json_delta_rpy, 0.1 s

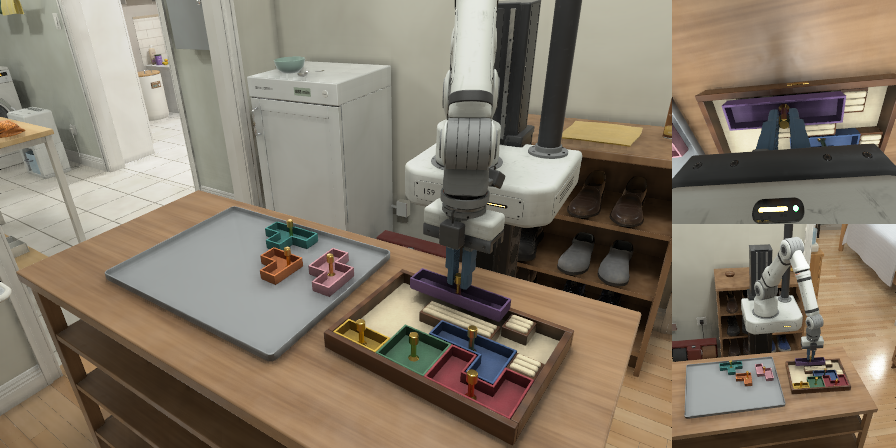R 492 165 932, 0 0 -100, 8 100 0, 12. Base. Camera 1131 409 1378, -71 -54 -45, -58 81 -6

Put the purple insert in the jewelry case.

{"arm": {"position": {"x": 0.3, "y": -0.1, "z": -1.6}, "grip": 0.06}}
